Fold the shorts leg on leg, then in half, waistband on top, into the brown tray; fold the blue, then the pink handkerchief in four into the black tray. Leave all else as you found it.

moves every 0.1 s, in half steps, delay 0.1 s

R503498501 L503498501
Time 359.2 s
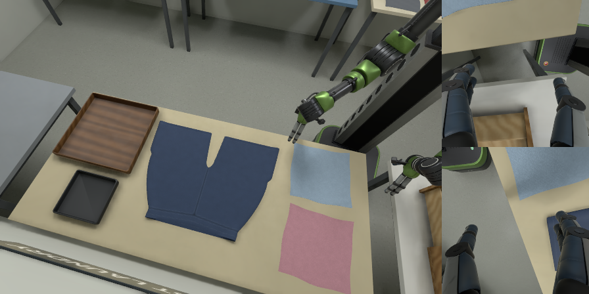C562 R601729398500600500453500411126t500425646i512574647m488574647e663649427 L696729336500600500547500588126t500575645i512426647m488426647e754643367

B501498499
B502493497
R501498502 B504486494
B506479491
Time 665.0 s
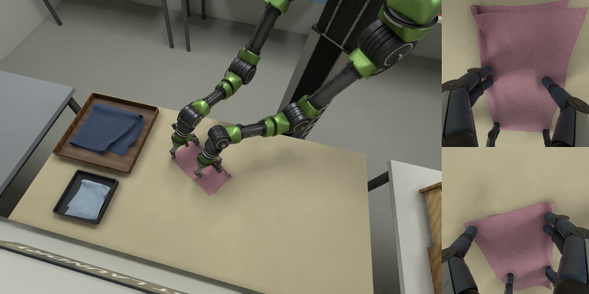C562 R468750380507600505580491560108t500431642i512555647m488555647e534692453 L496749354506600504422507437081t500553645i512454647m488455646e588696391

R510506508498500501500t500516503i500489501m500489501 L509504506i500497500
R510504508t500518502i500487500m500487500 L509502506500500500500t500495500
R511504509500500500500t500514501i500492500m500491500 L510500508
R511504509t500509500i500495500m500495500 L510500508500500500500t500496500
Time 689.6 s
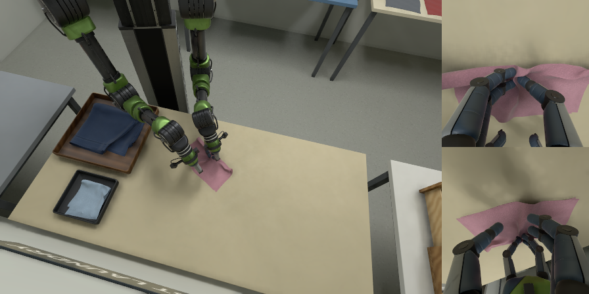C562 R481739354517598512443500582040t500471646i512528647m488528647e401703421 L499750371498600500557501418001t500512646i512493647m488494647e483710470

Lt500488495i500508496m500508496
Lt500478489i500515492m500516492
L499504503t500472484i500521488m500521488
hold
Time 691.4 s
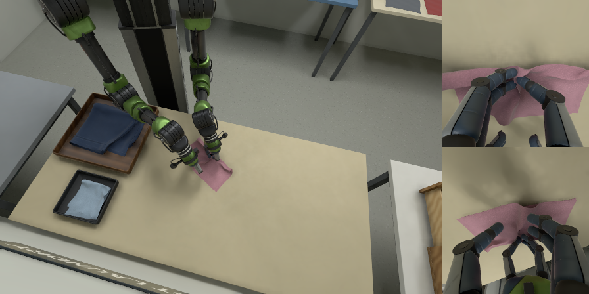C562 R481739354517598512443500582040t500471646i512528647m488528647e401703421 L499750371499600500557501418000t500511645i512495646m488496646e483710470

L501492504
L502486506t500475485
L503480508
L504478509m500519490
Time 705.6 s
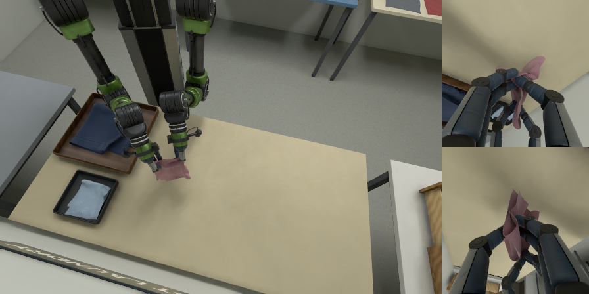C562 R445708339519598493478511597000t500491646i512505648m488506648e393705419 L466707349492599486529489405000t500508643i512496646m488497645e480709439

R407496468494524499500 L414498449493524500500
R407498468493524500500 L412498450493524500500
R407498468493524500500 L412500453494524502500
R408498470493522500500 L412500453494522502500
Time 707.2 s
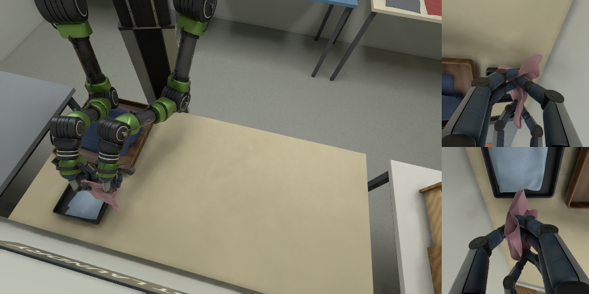C562 R385708319511595472526525593000t500491646i512505648m488506648e377708422 L407707318484596479482476405000t500507643i512496646m488497645e459697415

R408500484492520503500 L407504468492520503500
R409502486492520503500 L408504470492518503500
R412504486492518503500 L410504473492518503500
R419504489492518503500 L415506477492516503500
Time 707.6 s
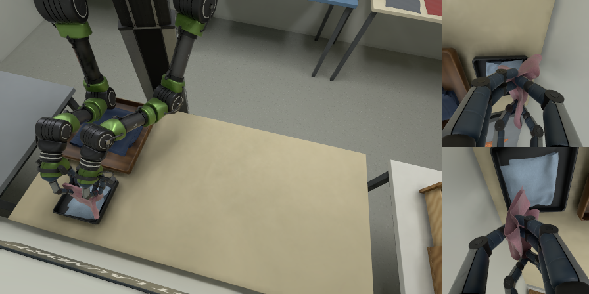C562 R369709316507594467536529589000t500491646i512505647m488506648e374708422 L392708313481595477472472408000t500507643i512496646m488497645e453692410

R427504491492516503500 L425506480492516503500
R439502495494514502500 L434504484492514503500
R447502496494512502500 L446504487492512503500
R460502498 L457502490
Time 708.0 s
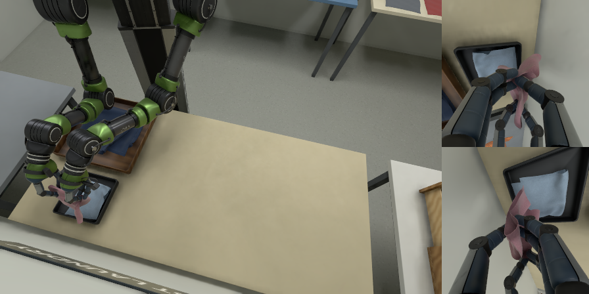C562 R357710314504593463543532584000t500492646i512505647m488506648e372708423 L380709309478594475464469412000t500507643i512496646m488497645e447687406

R468502499497506502500 L468502492497506502500
R481500500498504501500 L481500496
hold
hold
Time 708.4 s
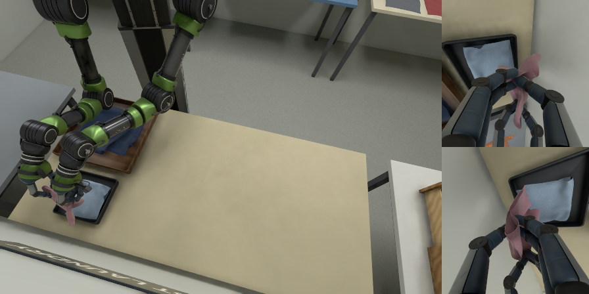C562 R352710313502592462546533583000t500492646i512505647m488506648e371708423 L374710307476594475462467414000t500507643i512496646m488497645e445684405

L502498503498500501500
hold
hold
hold
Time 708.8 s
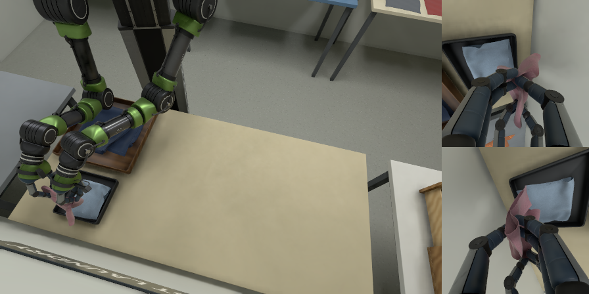C562 R352710313502592461546534582000t500492646i512505647m488506648e371708423 L374710308476594474462466414000t500507643i512496646m488497645e445684405

hold
hold
R504496502 L506498501
R505496504
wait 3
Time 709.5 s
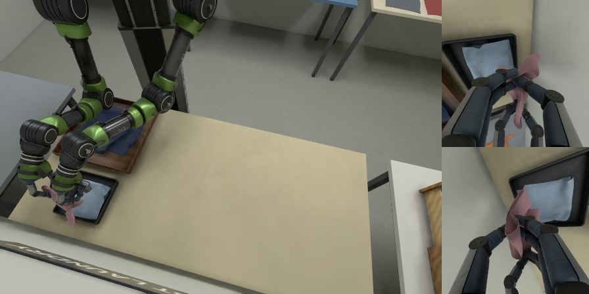C562 R352710313502592461546534582000t500492646i512505647m488506648e371708423 L374710307476593474462466414000t500507643i512496646m488497645e445684405

R501498502
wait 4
R502500499 L503498501
R502502496498500501500 L504498495498500501500
R503506491497500502500 L505500489496500501500
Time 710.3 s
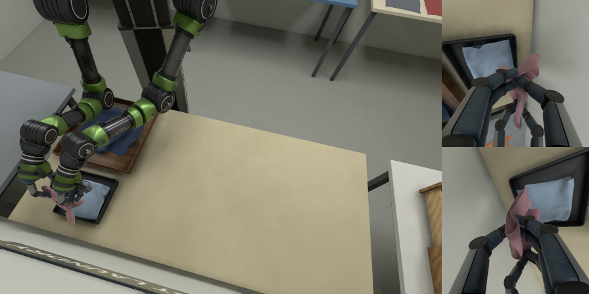C562 R352710313502592461546534582000t500492646i512505647m488506648e371708423 L374710307476593474462466414000t500507643i512496646m488497645e445684405

R504508488494500502500 L506500487494500502500
R506512484492500503500 L506502484492502503500
R505514482491500501500 L505502482492502503500
R507516481491502501500 L507504481492502503500
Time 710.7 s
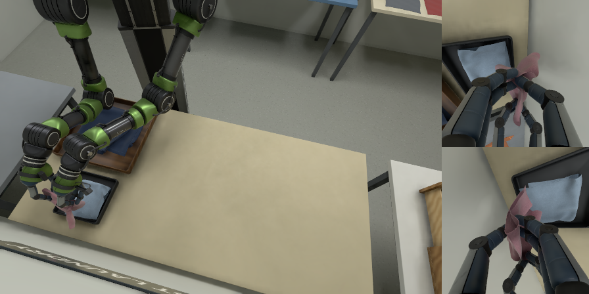C562 R353712310501591459545537581000t500492646i512505647m488506648e371708423 L375710305475592471462463415000t500507643i512496646m488497645e445684404

R507516481491502501500 L505504482492500503500
R507518481492500503500 L505506482491500504500
R508518483491500504500 L505506482489500502500
R506520484491500504500 L506506484489500502500
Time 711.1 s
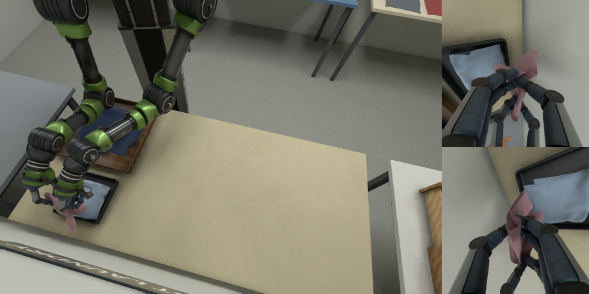C562 R353715307500589455545541579000t500492646i512505647m488506648e371708424 L375711301473591467462459417000t500507643i512496646m488497645e446684404

R507518486492500503500m500475486 L505506485492500503500
R505514489492500503500 L505506489492502503500
R504510492 L504504492
R504506495496500501500
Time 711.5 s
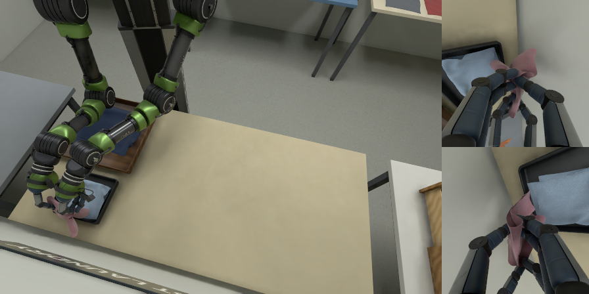C562 R354718304498587451544545578000t500492646i512505647m488506648e372708425 L376712298472589463462455419000t500507643i512496646m488497645e447684404

hold
hold
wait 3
R504502502 L504502499
R507504500 L509506499
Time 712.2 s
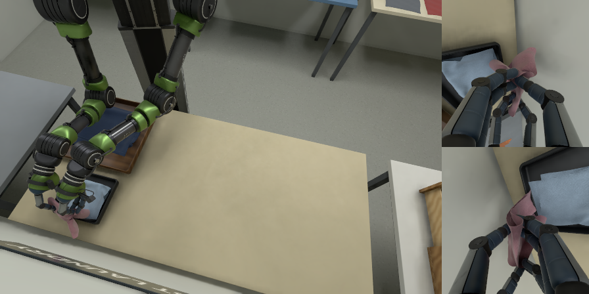C562 R355719303498586450544546577000t500492646i512505648m488506648e372709426 L376713298472588463462454420000t500507643i512496646m488497645e447685404

R513510498 L514512496500498500500
R517514496 L518516495
R519518497 L519522497
R516520499 L519526500498498501500
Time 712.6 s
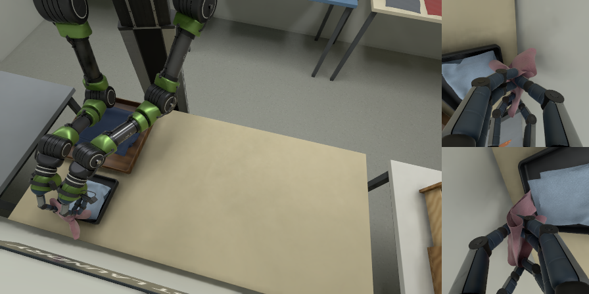C562 R356720303498586450544546577000t500492646i512505648m488506648e372709426 L377714297472588462462454420000t500507643i512496646m488497645e448685404

R515522505 L519528507
R515524512 L519530514498498501500
R515526516 L516528521
R513524520 L514528524500498500500
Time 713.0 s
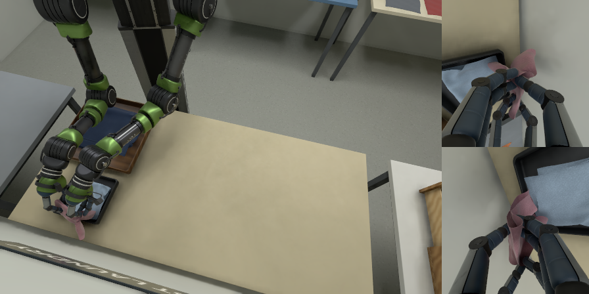C562 R358724303498586450544546577000t500492646i512505647m488506648e373709427 L380719297472588462463453420000t500507643i512496646m488497645e450687405

R510522522 L512526526
R507522524 L509526528
R505522526 L507526529
R502520525 L504522531
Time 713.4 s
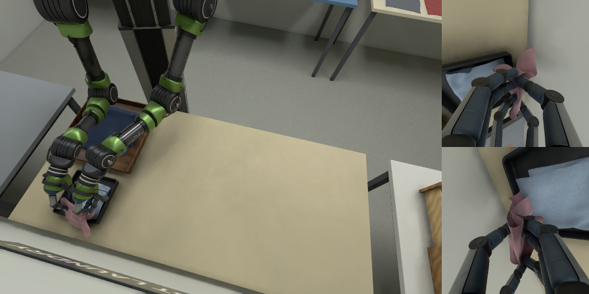C562 R360728306498586450544546577000t500492646i512505647m488506648e373710431 L382724301472588462464453419000t500507643i512496646m488497645e452691409

R502518525 L504522531
R499516524 L503518529
R500512522 L502514525
R499508517 L500510519
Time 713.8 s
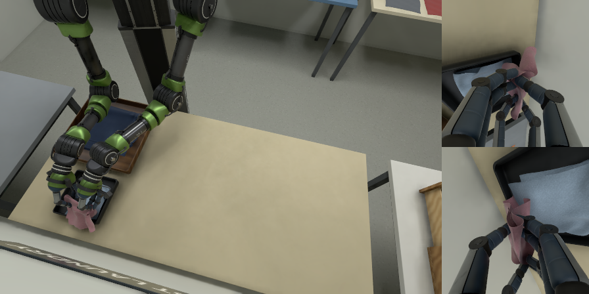C562 R360732310498586450544546577000t500492646i512505647m488506648e374710436 L382728306472588462464453419000t500507643i512496646m488497645e453694413

R500504512
hold
hold
L502498503
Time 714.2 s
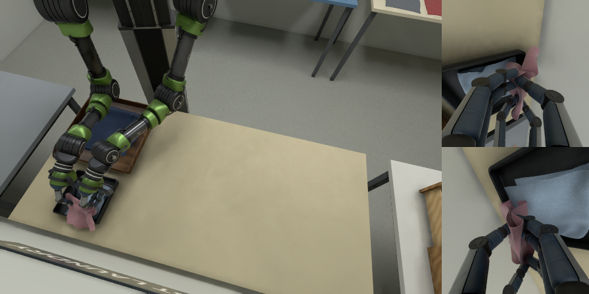C562 R360733312498586450544546577000t500492646i512505647m488506648e374711438 L382730308472588462464453419000t500507643i512496646m488497645e454695414

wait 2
R501500504 L501500504
R500502507 L498502508
R498506511 L497506514
R495508515 L498510518
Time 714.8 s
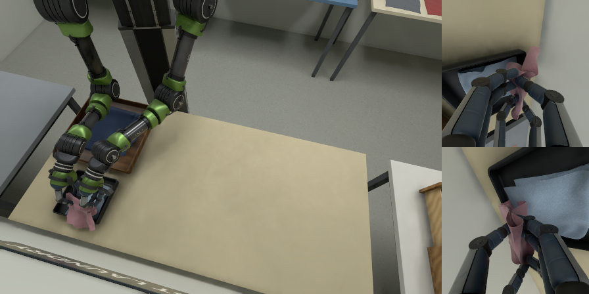C562 R360733312498586450544546577000t500492646i512505647m488506648e374711438 L382730308472588462464454419000t500507643i512496646m488497645e454695415

R495510518 L497512521
R495510518 L497514524
R496512519 L497514524
R496512519 L497516524
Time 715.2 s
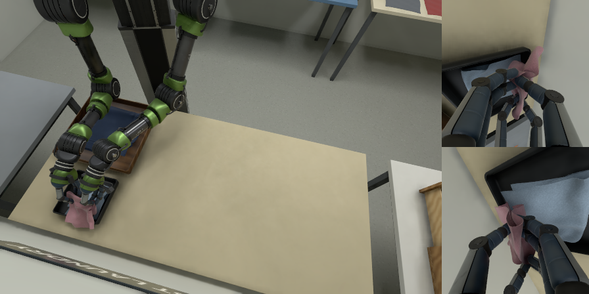C562 R359735314498586450544546577000t500492646i512505647m488506648e374711441 L381732311472588462464453419000t500507643i512496646m488497645e454696417

R494512520 L495514522
R494510520 L495514522
R494510520 L495514522
R494510520 L497514524
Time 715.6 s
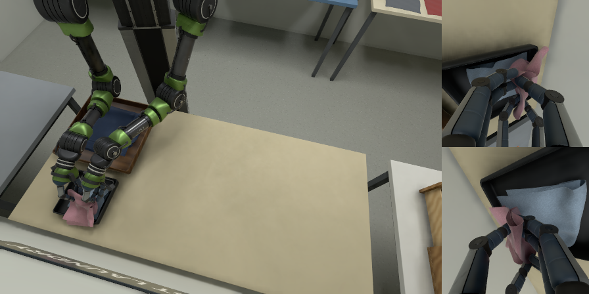C562 R358737317498586450544546577000t500492646i512505647m488506648e374711444 L380735315472588462464453419000t500507643i512496646m488497645e455698419

R496510519 L497514524
R496510519 L497512524
R496510519 L497512524
R494510520 L497514524
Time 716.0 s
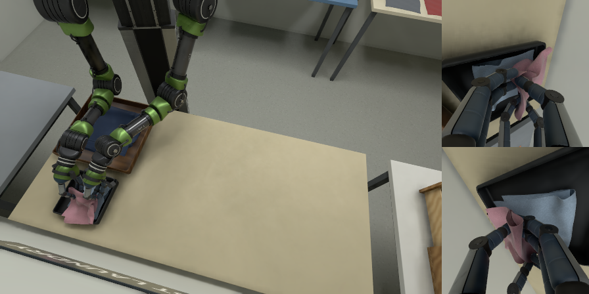C562 R357739320498586450544546577000t500492646i512505647m488506648e374711447 L379737318472588462464453419000t500507643i512496646m488497645e455699421

R495508522 L497514524
R495508522 L498514523
R498508518 L498510518
R497506514 L500508514
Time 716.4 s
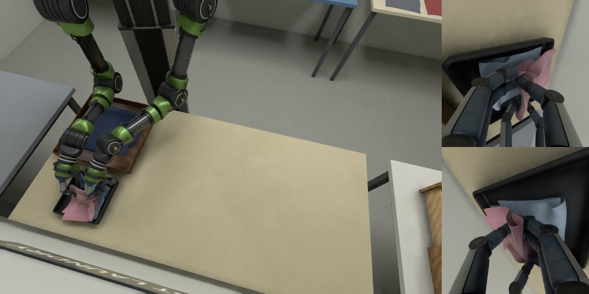C562 R356741323498586450544546577000t500492646i512505647m488506648e375711450 L378740322472588462464453419000t500507643i512496646m488497645e456700424

hold
L502502506
hold
hold
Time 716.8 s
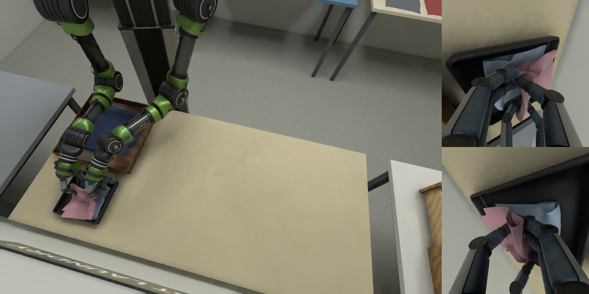C562 R356742325498586450544546577000t500492646i512505647m488506648e375711452 L378741323472588462464453419000t500507643i512496646m488497645e456701425

hold
R501498504 L501500504
R500500507 L500500507
R499500510 L499502510
R500502512 L500502512
R500502514 L502504513
